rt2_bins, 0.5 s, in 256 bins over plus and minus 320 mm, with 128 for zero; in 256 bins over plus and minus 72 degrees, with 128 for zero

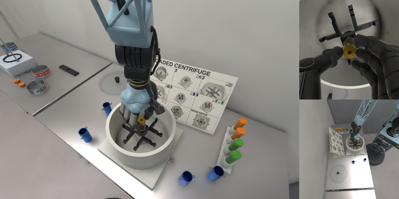R 411 -305 207, 0 0 -100, -44 90 0, 25, tips 0 -24 176, 30 17 177, 0 24 179, -30 16 177. Camera 111 -277 640, 66 -13 -74, -18 -98 1

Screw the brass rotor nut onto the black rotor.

0 128 128 121 128 128 128 239 128 128 128 128 128 128 128 128 128 128 128 128
